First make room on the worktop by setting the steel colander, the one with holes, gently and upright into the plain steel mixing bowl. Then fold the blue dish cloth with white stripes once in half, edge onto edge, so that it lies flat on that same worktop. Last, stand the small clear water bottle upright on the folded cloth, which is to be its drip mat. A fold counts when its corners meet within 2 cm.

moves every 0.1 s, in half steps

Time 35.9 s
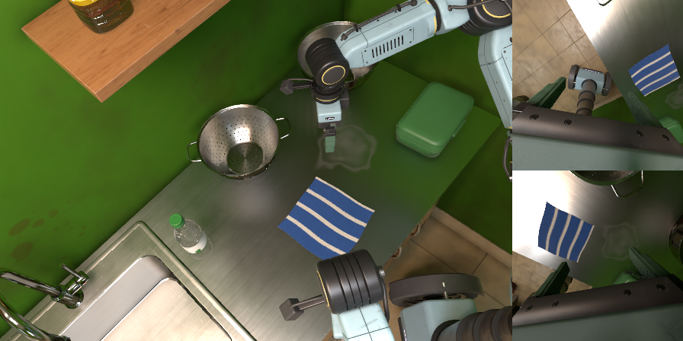C559 R512694381501600501500499600110e584629394 L508684274500600500499500600110e532653208

R500500500500500500460
R494502499500498500460
R486504497503494501460
R470510493508490502460
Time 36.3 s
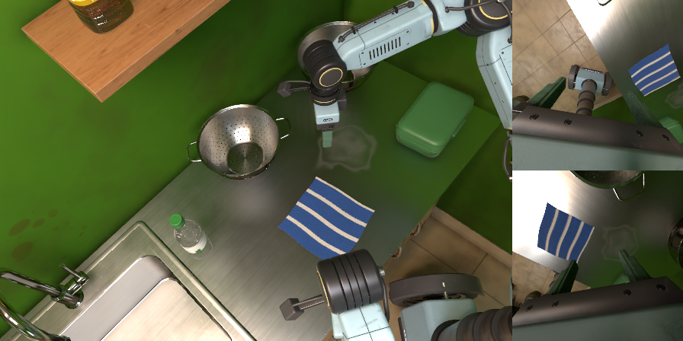C559 R510695381500600502497498600070e583629393 L508684274500600499499501600110e532653208

R452518487511484503500
R437522483513478506500e444506474
R427524482516474507500e438520480
R425526481518472506500e433530480
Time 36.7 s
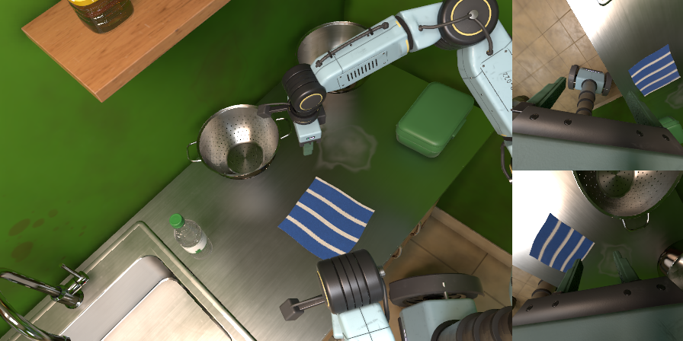C559 R497699377496599511482488598056e571630387 L508684274500600499499501600110e532653208

R422528480518472506500e434534477
R421528479516472507500e437532471
R421526479516470507500e440532469
R425524481516472507500e447530467
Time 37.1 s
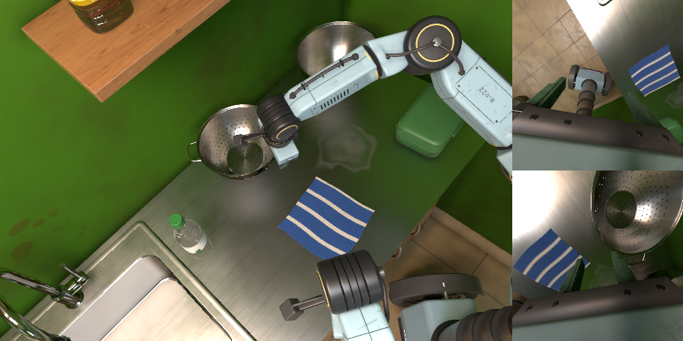C559 R478706372488597523460474588050e557637381 L508684274500600499499501600110e532653208

R433522483516476507500e454524465
R449516487513482506500
R467510492508488505500
R482504497504494502500
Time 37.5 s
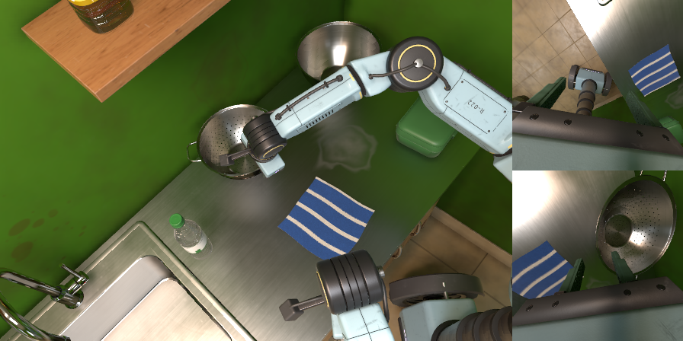C559 R469709370482594529451466580050e549641375 L508684274500600499499501600110e532653208

hold
hold
hold
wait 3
R501498502
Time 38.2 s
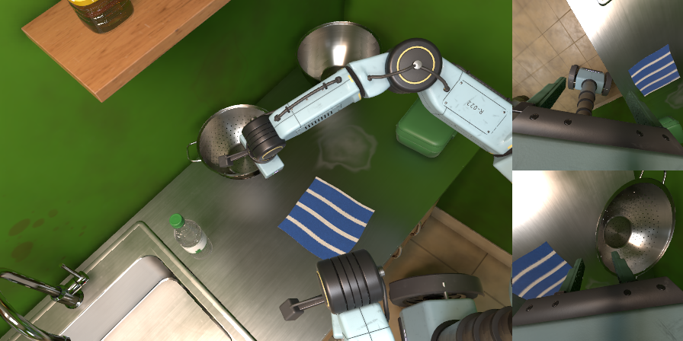C559 R468709370482594529451466580050e548642374 L508684274500600500499501600110e532653208

hold
hold
hold
R499510506
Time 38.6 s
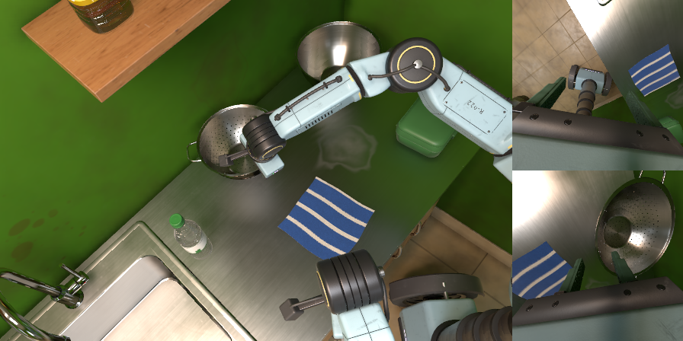C559 R468709370482594529451466580050e548641374 L508684274500600500499500600110e532653208

R500522512
R498538520
R496550524
R493554523
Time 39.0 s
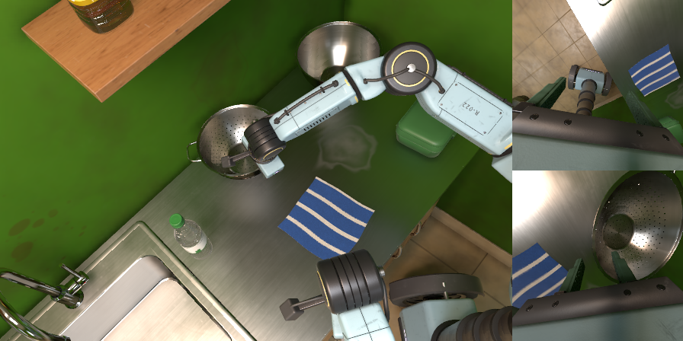C559 R468717374482594529451466580050e548645376 L508684274500600500499500600110e532653208

R490552518500500500460
R491542512500500500460
R494528509500500500460
R498514504498500501471
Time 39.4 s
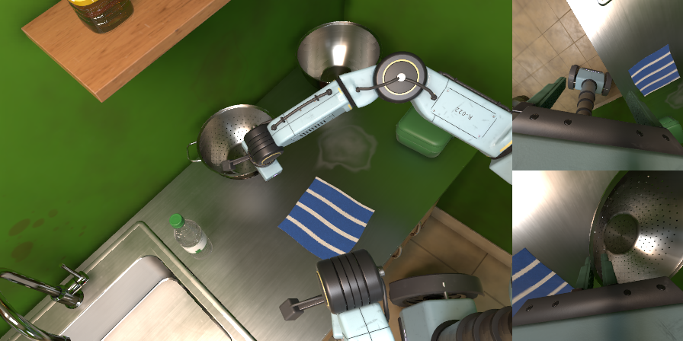C559 R466726377483594529451466580008e545650376 L508684274500600500499501600110e532653208

hold
hold
R500500500500500500500
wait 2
R499500498
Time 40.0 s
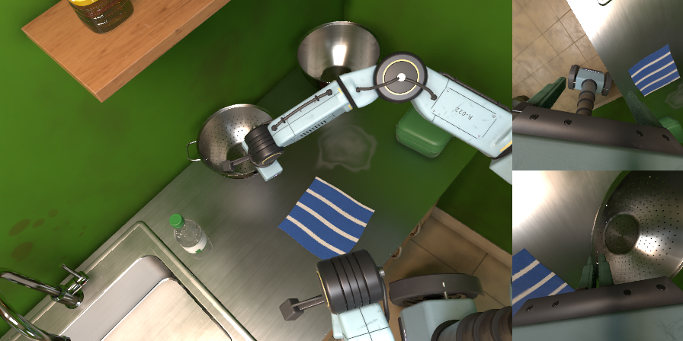C559 R466726377482594529451466580006e545650376 L508684274500600500499500600110e532653208

hold
hold
hold
R506488501
R510474505
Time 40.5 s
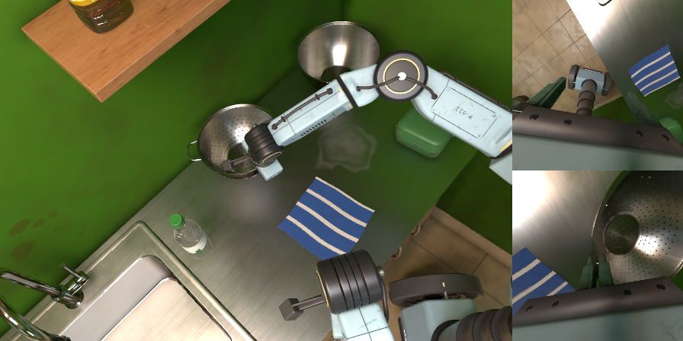C559 R466726377483594529450466580006e546650376 L508684274500600499499501600110e532653208

R520446513
R529422520504500502500
R540412530
R549416538
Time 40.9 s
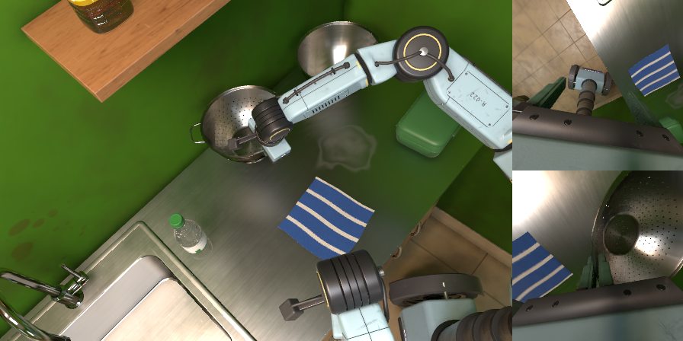C559 R474709382483594529451466580006e554643382 L508684274500600500499500600110e532653208

R558424548
R565434556
R571446562
R573456565
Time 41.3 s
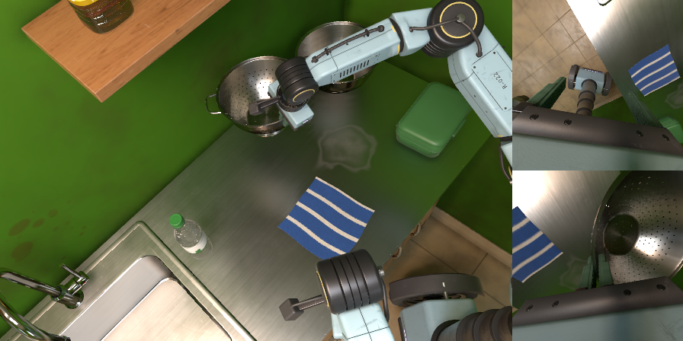C559 R489696395482594528451467580006e569638392 L508684274500600500499500600110e532653208

R573462568
R574466569
R576468573504502502500
R577472574
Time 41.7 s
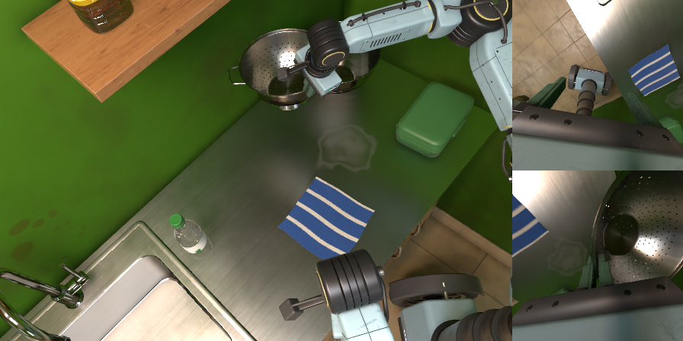C559 R503690408482594529451466581006e587643403 L508684274500600500499500600110e532653208

R574478574
R574484577
R571490580
R571496580
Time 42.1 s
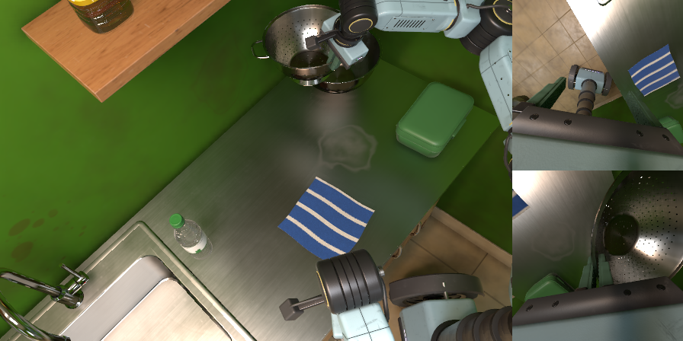C559 R521686427482594529452466581006e600658411 L508684274500600500499500600110e532653208

R569500580
R564504576e495616508 Le500498500
R555506565e503574501 Le500500500
R549506556e519534500
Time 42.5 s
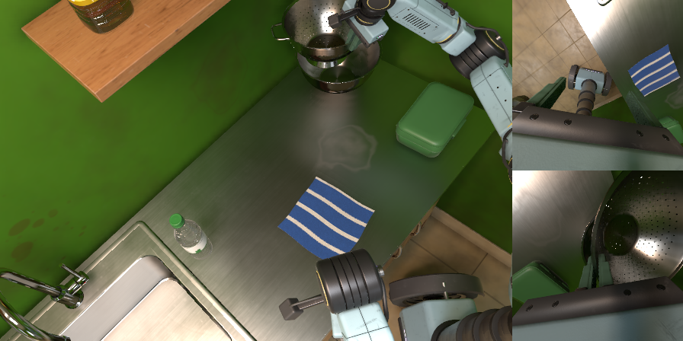C559 R534688442482594528451467581006e602680414 L508684274500600500499501600110e532653208

R544502548504502500500e522516501
R533498538e514510500
R521500527e512508500
R510498513
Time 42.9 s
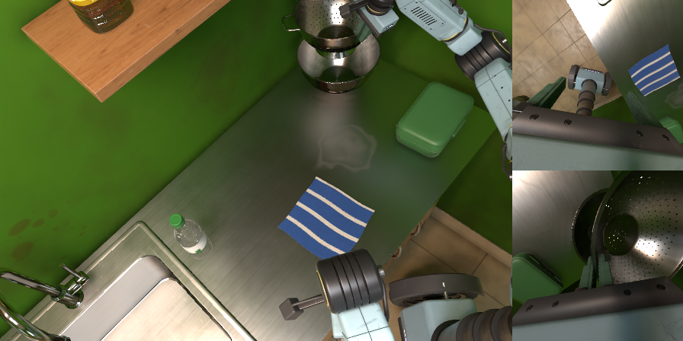C559 R541689449483594529452467581006e605683414 L508684274500600499499501600110e532653208

hold
R500496500
R498496501504500502500
hold
R500498500
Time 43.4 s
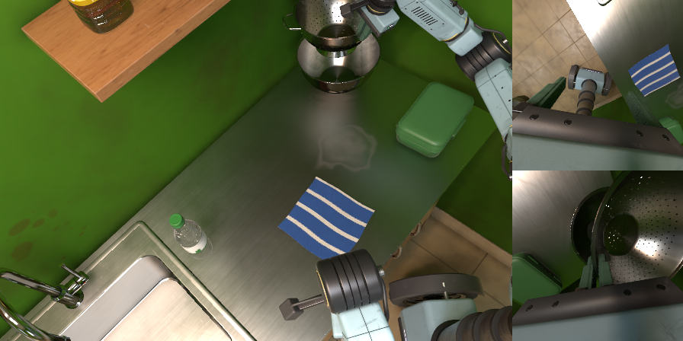C559 R541689449483594529452466581006e606683414 L508684274500600499499501600110e532653208

R500510500501500502500
R501524502499500503500
R505550504
R506572506497500502500
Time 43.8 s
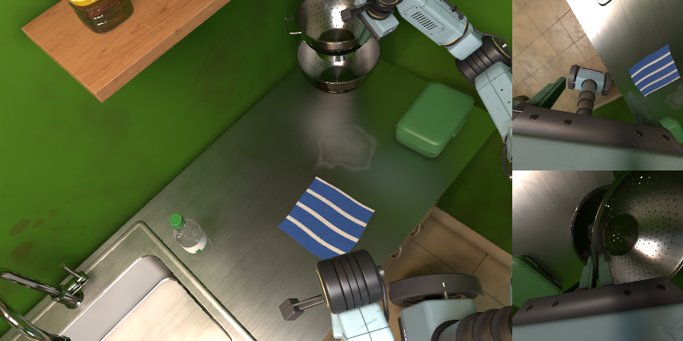C559 R541695450482594528452467581006e607688413 L508684274500600499499501600110e532653208

R502586503
R501586502
R500572500
R500554500
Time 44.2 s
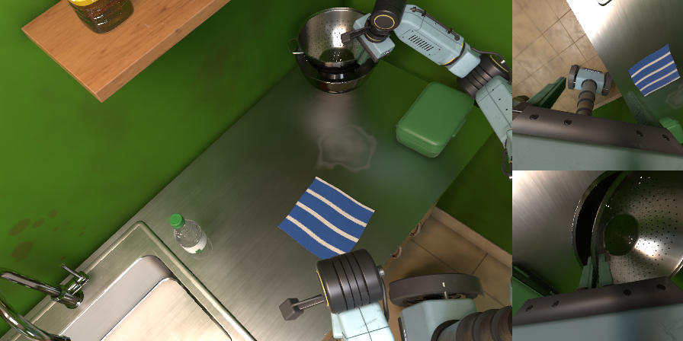C559 R542712450482595526452468582006e611700411 L508684274500600499499501600110e532653208

R499538498
R499526498e510510496
R500512500
hold
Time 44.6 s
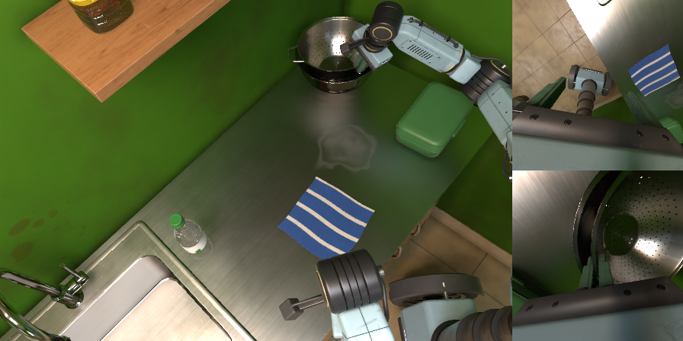C559 R542720450482595526452468582006e613702410 L508684274500600499499501600110e532653208

hold
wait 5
R498498501
R498502501
R500508500
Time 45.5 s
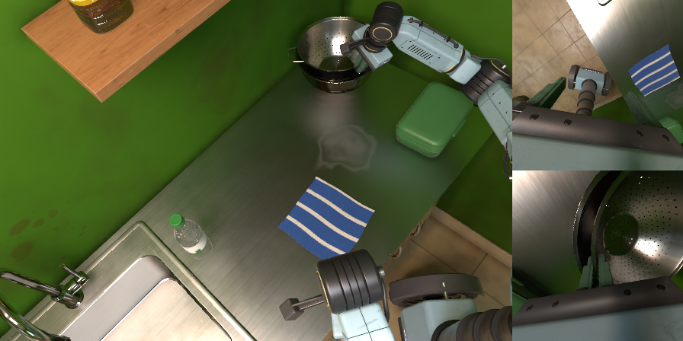C559 R542720450482595526452468582006e613703410 L508684274500600499499501600110e532653208

R500510500
R500498500503500501500
R501496502500500500500
hold
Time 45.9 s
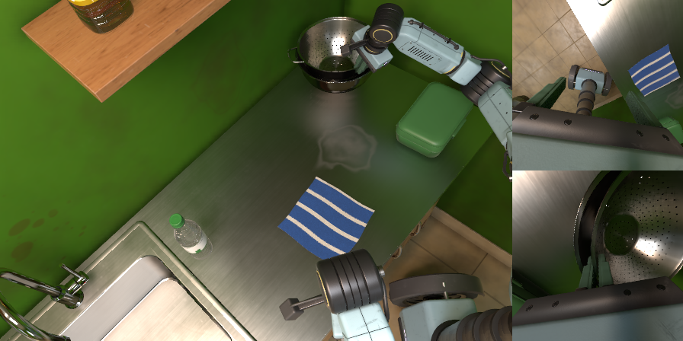C559 R542721450482595527452468582006e613703409 L508684274500600499499501600110e532653208

R500498500
hold
hold
R498498501501500502510
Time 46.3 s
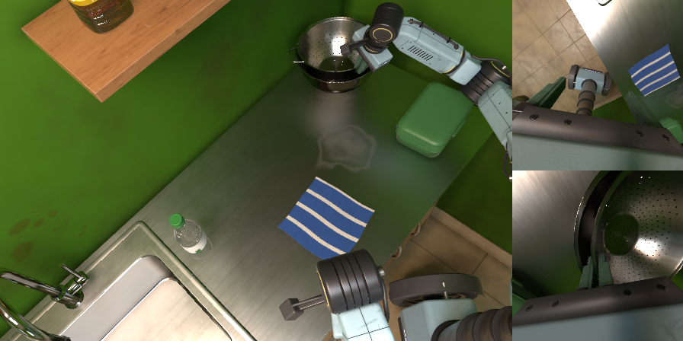C559 R542721450482595526452468582008e613703409 L508684274500600499499501600110e532653208

R499498503500500500507
R499500503500500500506
R497502507
R497500507
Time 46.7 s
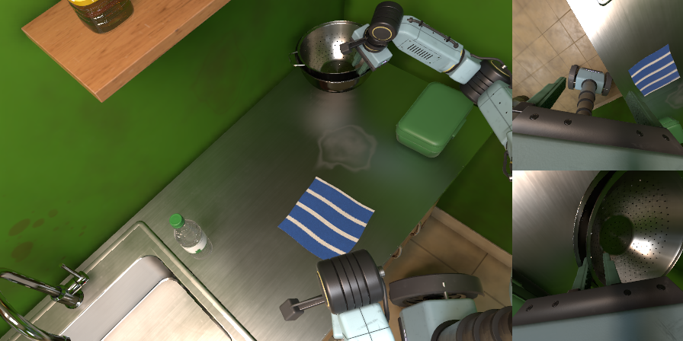C559 R541721451482595526452468582021e612702410 L508684274500600500499500600110e532653208

hold
hold
hold
R502490499
R503474493
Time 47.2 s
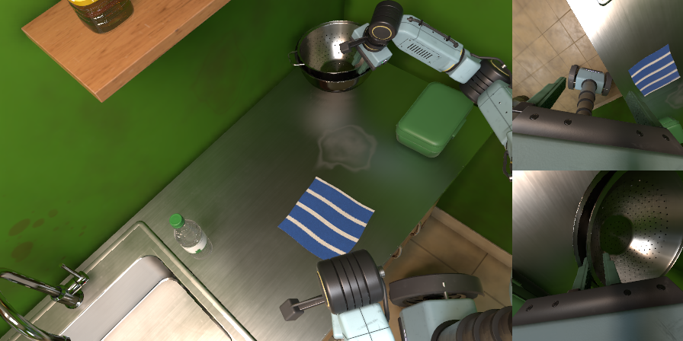C559 R542720451482595526452468582021e612702410 L508684274500600500499501600110e532653208

R509446485500502500500
R512430474500500500507e501468509
R495448451509498506500e510480505
R473480430517496513500e521498499
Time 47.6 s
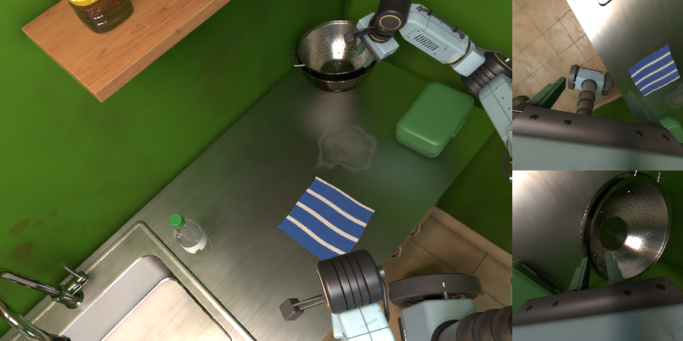C559 R542708445480594529453465581028e613698411 L508684274500600500499500600110e532653208

R456512422518496514500e517508497
R443532424517494515500e508508497
R432550436511492514500
R427560447505492511500
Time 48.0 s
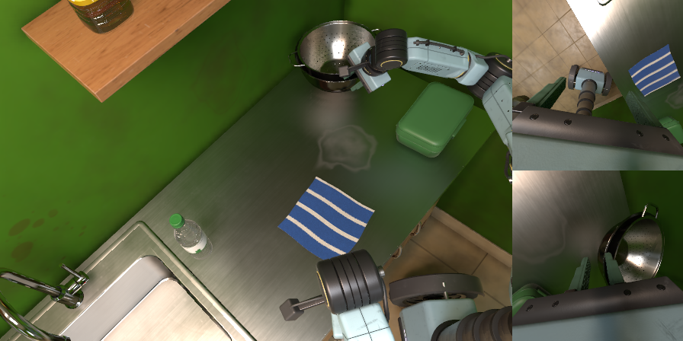C559 R530713429468586539454450573028e615699411 L508684274500600499499501600110e532654208

R424564451499492510500
R426562449497492507500e468470508
R434554435497492502500
R443544420495492496500
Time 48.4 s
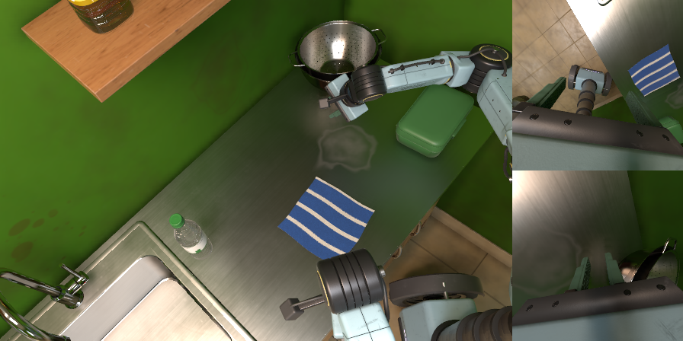C559 R515726417463585537452448571028e607690413 L508684274500600499499501600110e532653208

R463530407494492487500
R484516402496494482500
R495506394495496477500e409370467
R503498392493498474500
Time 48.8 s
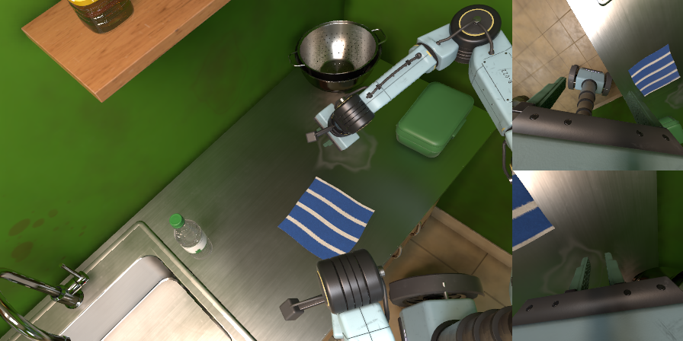C559 R510730396472590534444456570028e589660410 L508684274500600499499501600110e532653208

R507494390492498472500
R508492391492496472500
R508492391493496474500
R506494393493496474500
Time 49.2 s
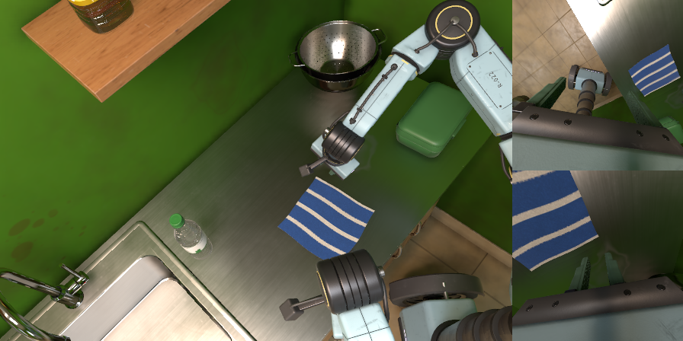C559 R511728372490595529435472570028e571645397 L508684274500600499499501600110e532653208

R504498394492496476500e430480440
R503502392490496480500e437498448
R504508394489494486500e443502451
R502516393486492492500
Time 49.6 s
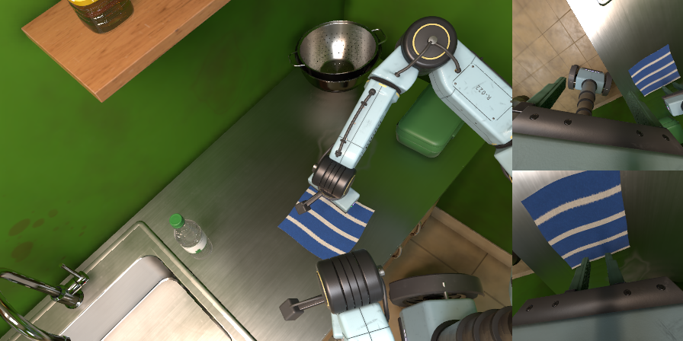C559 R512729348504597523429486569028e556643385 L508684274500600499499501600110e532653208

R500524394482494497500
R499530397482494502500
R496534403481494507500
R496536415480494510500
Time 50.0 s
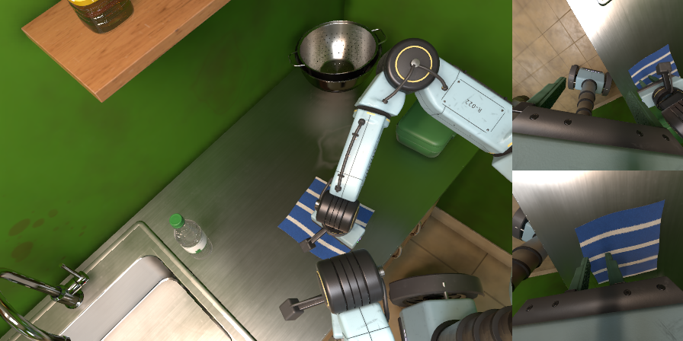C559 R512735325502599511426494567028e547644375 L508684274500600499499501600110e532653208

R498528440485494510500
R498518463490496506500e490516495
R497508483
R498502497
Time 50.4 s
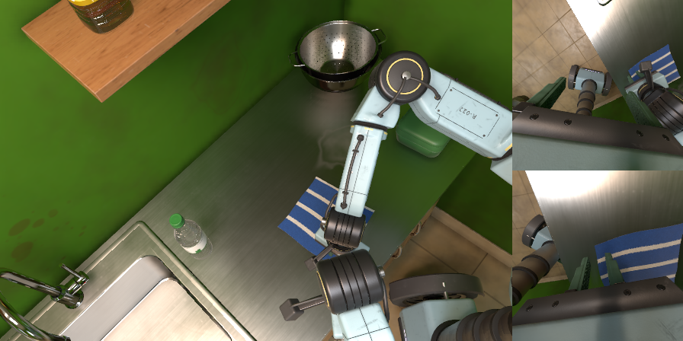C559 R512740316498600503424496565028e544647372 L508684274500600499499501600110e532653208

hold
hold
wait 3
R500502500
hold
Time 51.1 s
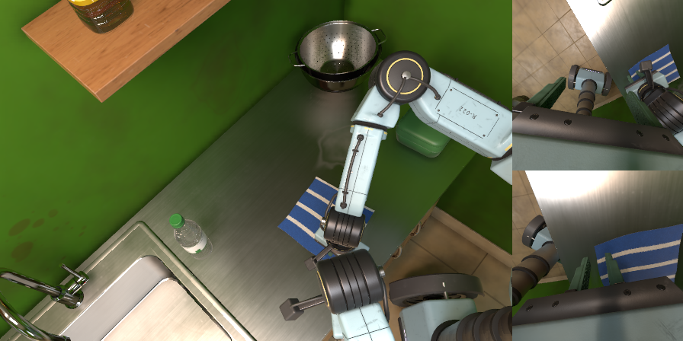C559 R512740316497600503424496565028e544647372 L508684274500600500499500600110e532653208

hold
hold
R502506503496500505500
R503518505487500513500
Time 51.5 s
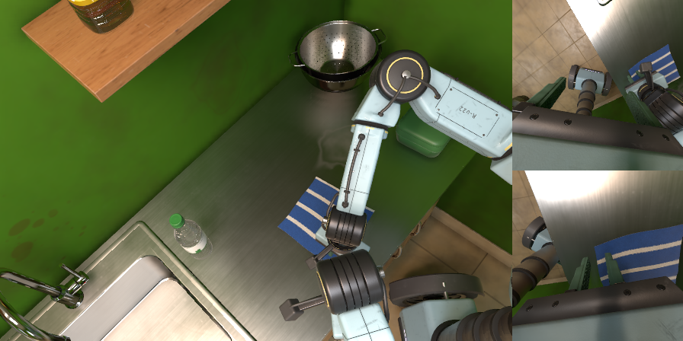C559 R512741317494600500424495565028e544648373 L508684274500600500499500600110e532653208

R507526507480500517500
R507528507478500518500
R505522504483500515500
R502512499
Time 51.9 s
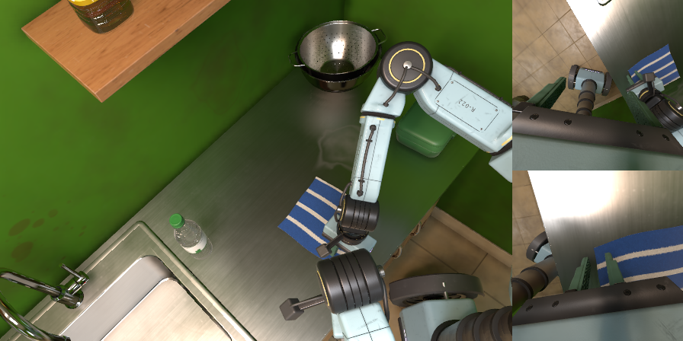C559 R513746318483598487424495565028e549652382 L508684274500600500499500600110e532653208

R499508498
R499506498
R500506500
R500504500
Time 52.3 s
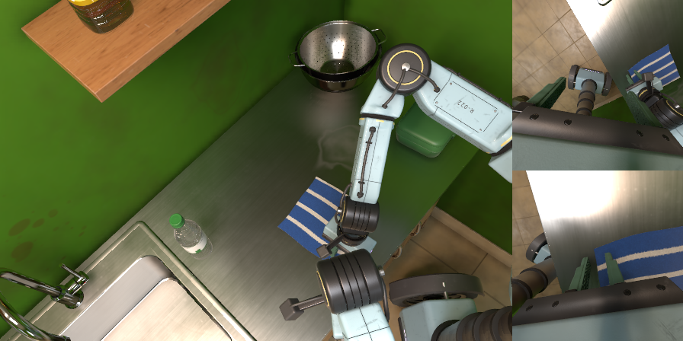C559 R513747317483598487425495565028e548652381 L508684274500600499499501600110e532653208

R500504500
R497506499
hold
hold
